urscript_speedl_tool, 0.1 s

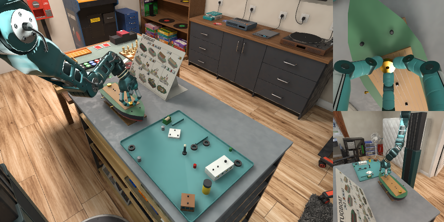R -191 651 883, 0 100 1, -98 0 21, 18, tips 0 -19 152, 15 8 150, -14 8 151. Base. Camera 1586, 0 63 78, 100 0 0

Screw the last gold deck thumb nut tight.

speedl(in_tool([0.002, -0.003, -0.001, 0.02, -0.01, 1.69]), a=5)
rq_move(250)
set_thumb([0.000, 0.000, 0.000])
set_index([0.000, 0.000, 0.000])
set_middle([0.000, 0.000, 0.000])
set_base([0.000, 0.000, 0.00])
